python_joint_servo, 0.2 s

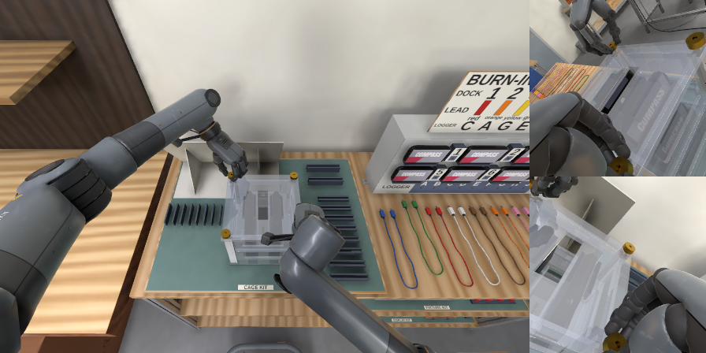R joints -7 24 -48 127 -22 -85 62, 407 -92 228, 1 2 -100, 98 -20 1, 16, tips 17 29 123, 25 60 125, 6 63 125, -13 55 121. L joints 59 30 -54 57 102 -83 -90, 600 100 230, 0 0 -100, 48 88 0, 15, tips 18 -30 123, 25 -61 125, 6 -62 125, -13 -56 121. Torso joints 928. Base. Head -1 52. Camera 126 1 816, 62 -1 -78, -1 -100 0
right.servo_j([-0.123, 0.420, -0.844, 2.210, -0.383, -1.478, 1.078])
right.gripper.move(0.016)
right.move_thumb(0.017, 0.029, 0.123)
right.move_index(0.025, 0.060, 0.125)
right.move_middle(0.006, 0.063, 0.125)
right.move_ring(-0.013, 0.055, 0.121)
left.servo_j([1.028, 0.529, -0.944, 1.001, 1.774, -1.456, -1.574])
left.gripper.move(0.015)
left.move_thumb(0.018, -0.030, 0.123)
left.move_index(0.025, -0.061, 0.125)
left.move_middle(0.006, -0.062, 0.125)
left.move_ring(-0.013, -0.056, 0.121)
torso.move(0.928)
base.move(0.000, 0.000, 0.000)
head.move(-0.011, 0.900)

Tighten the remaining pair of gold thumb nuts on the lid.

right.servo_j([-0.121, 0.346, -0.853, 2.167, -0.463, -1.569, 1.160])
right.gripper.move(0.002)
right.move_thumb(0.017, 0.031, 0.123)
right.move_index(0.025, 0.059, 0.124)
right.move_middle(0.006, 0.062, 0.125)
right.move_ring(-0.014, 0.055, 0.121)
left.servo_j([1.087, 0.451, -0.959, 0.862, 1.765, -1.549, -1.724])
left.gripper.move(0.001)
left.move_thumb(0.018, -0.032, 0.123)
left.move_index(0.025, -0.059, 0.124)
left.move_middle(0.006, -0.061, 0.125)
left.move_ring(-0.014, -0.056, 0.121)
